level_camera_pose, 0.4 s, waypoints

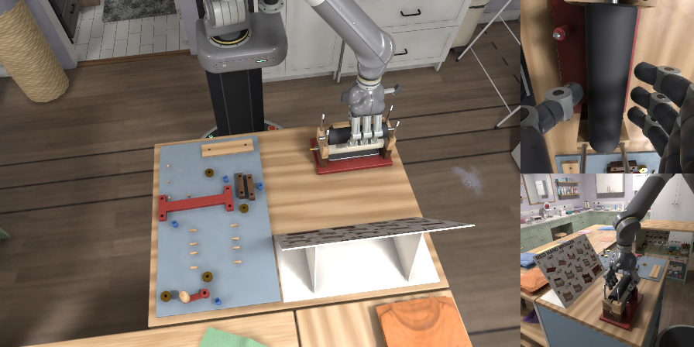R 251 922 744, 0 100 -9, 13 -9 -99, 56, tips 0 -41 176, 30 38 178, 0 38 178, -30 38 178. Base. Camera 1055, -3 84 54, 100 4 0
R563731436500600491513491401056t500500500i500500500m500500500r500500500 B500500500

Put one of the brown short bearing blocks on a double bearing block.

R563727436500600491513491401056i500501500
